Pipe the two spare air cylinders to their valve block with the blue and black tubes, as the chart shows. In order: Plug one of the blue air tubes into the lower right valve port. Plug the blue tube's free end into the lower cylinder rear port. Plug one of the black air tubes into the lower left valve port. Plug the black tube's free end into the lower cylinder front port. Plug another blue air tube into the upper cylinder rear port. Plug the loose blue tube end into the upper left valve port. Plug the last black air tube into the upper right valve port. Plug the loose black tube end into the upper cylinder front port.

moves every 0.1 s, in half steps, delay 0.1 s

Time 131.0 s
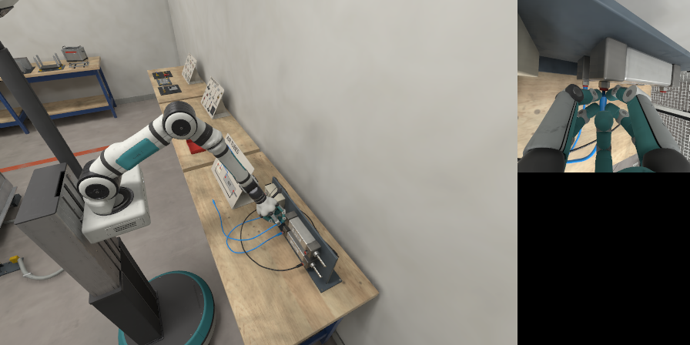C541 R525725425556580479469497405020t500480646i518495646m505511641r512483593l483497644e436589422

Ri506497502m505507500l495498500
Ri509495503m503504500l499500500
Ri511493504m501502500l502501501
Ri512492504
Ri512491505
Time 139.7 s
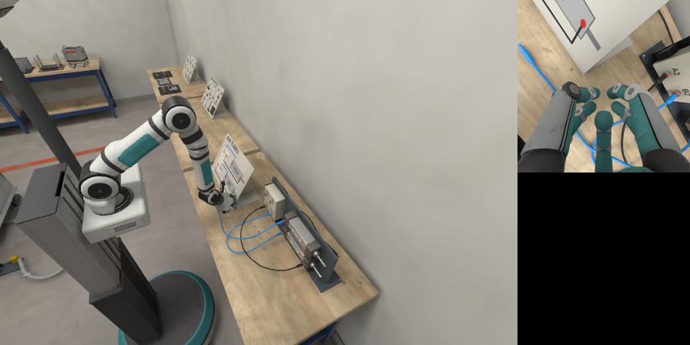C541 R461743465528584547560523423027t500477646i521493647m512516646r512483593l481493646e433589431

R453512538505466518500
R453510540503466518500
R451506540499466516500
R448504541495466515500
R448506543492466514500
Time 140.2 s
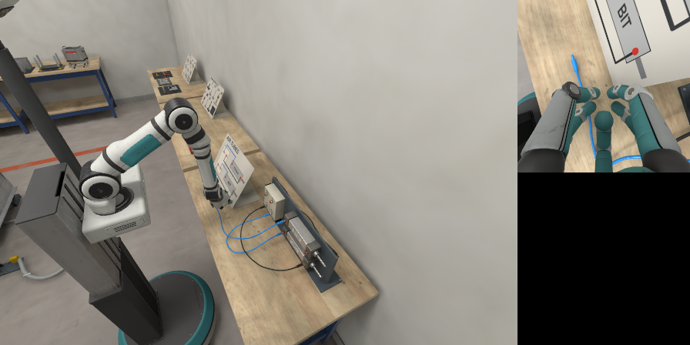C541 R447746476499586551576534445027t500477646i521493647m512516646r512483593l481493646e432592436

R448512541488468513500
R453524540488472511500
R461534534489476507500
R474540524493484504500
R484540512498492501500
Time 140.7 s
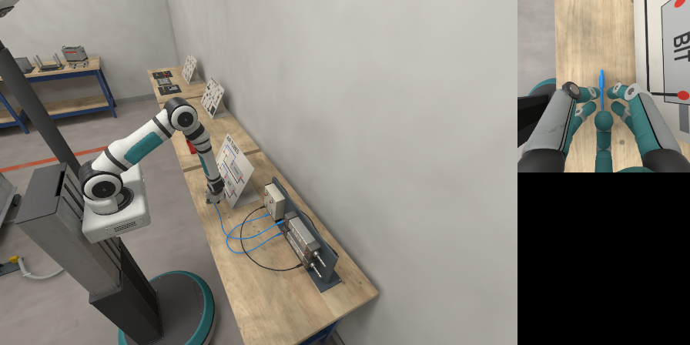C541 R436752486482590540584535459027t500477646i521493647m512516646r512483593l481493646e428596445

R491526502
hold
hold
hold
hold
hold
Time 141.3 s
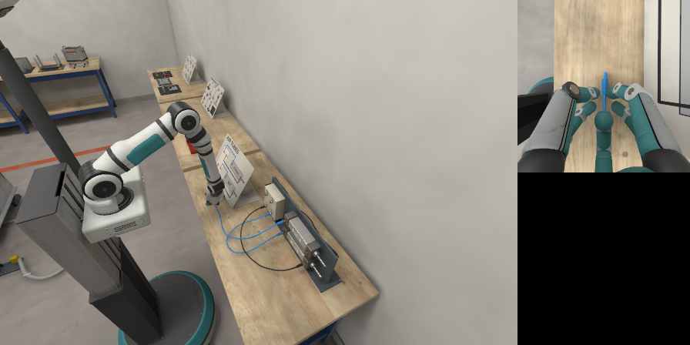C541 R435757487480590539585536461027t500477646i521493647m512516646r512483593l481493646e429601448

R490516520500512500500
R481534536500524500500
R483532528500520500500
R495518511
R498512501
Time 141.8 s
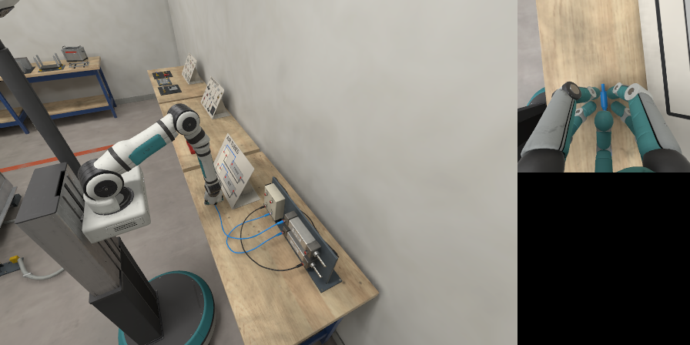C541 R432763493485590541580536451027t500477646i521493647m512516646r512483593l481493646e427606454

R498512499
R498512499
R499512498
R499508498m500501501l499501501
Rm499504502l497503502
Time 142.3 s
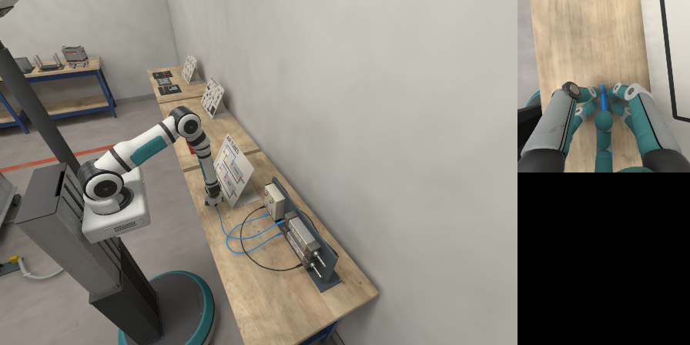C541 R432766493485590541580536451026t500477646i521493647m513514645r512483593l483492645e428609455

R498506499m498507503l495505503
Rm497509504l494507503
Rt500504500i496501500m490497500l506508500
Rm488488490l515508490
Rm489488490l514507490
Rm495495495l506503495
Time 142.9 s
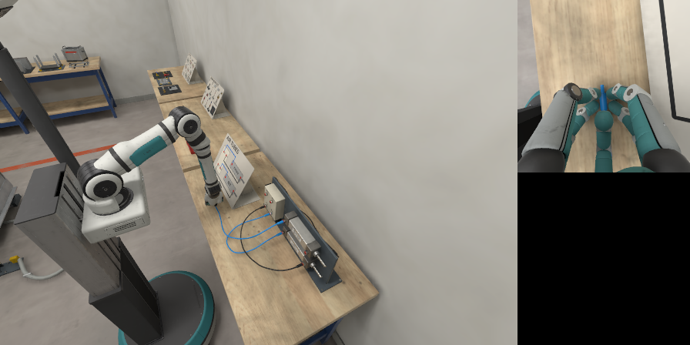C541 R432766493485590541580536451019t500480646i519494647m507510645r512483593l488496645e428609455

Rt500501500m494497497l504504498
Rt500503500
Rt500504499m493496496l505505497
Rt500505499m493495495
hold
hold
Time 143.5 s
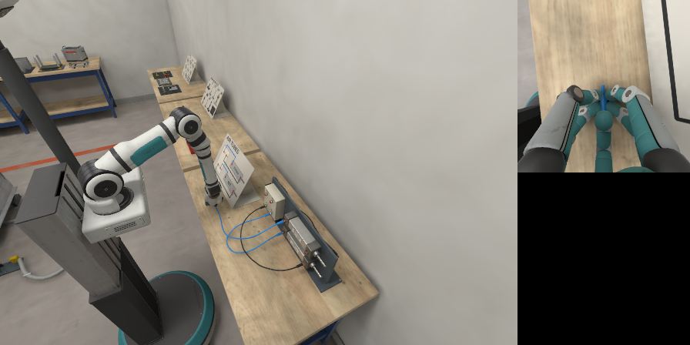C541 R432766493485590541580536451017t500483647i517494647m507509643r512483593l489496643e428610455

Rt500498500l506505496
Rt500498499m492492493l508505494
Rt500498498m491491492l510506493
R499496498t500499497l511506492
R501470496500502500500t500501497m490491492l511507492
R504442495502506499500t500501500l512507491
R514438488507516496500
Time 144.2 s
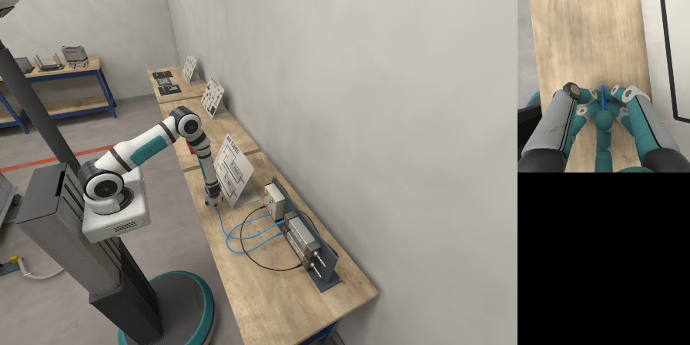C541 R433763493486590542579536450017t500482644i517494647m507508642r512483593l490496643e427604453

R523454478510526495500
R533470474511534493500
R539478474509536490500
R539482474506536487500
R539482474504536487500
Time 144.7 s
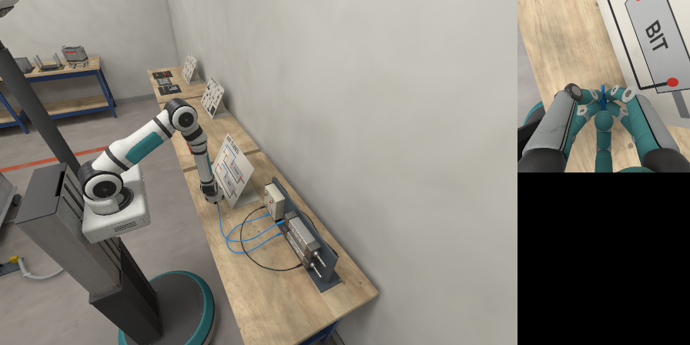C541 R440753489501587550567536435017t500482645i517494647m507508642r512483593l490496643e427598448

R535480473500536485500
R535476475498534485500
R534474477496534484500
R534474477496536484500
R533474479494536484500
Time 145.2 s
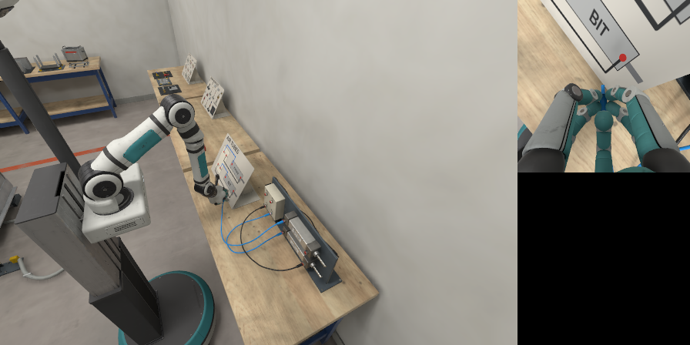C541 R452747482531584544545528415017t500482645i517494647m507508642r512483593l490496643e424592448

R535472479494536486500
R539472480491536487500
R541472481491536487500
R543472482491534489500
R546470480490534491500
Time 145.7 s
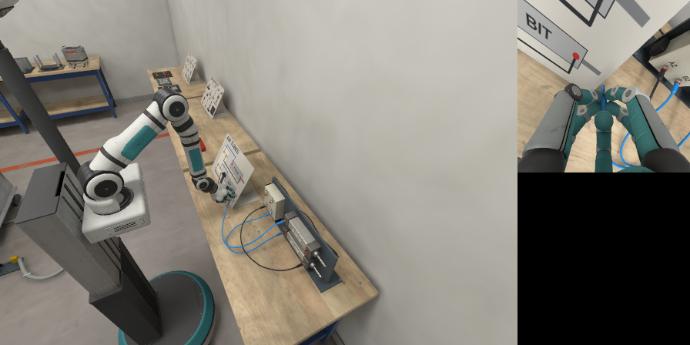C541 R463740476552581525518518403017t500482645i517494647m507508642r512483593l490496643e419588450

R546466480490536493500
R546464478491536495500
R547460476494534500500
R548456471497532503500
R552452472501530504500
